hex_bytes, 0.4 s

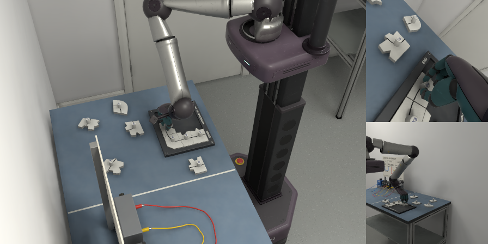R -62 1341 1209, -1 100 3, -45 -3 89, 3, tips 13 35 123, 18 64 124, 6 43 74, -10 40 66, -22 39 60. Camera 1378, 0 74 68, 100 0 0

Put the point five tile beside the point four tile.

9397BF60A7FD803771D7F80C79280F7DF818810800800800800800800800800800
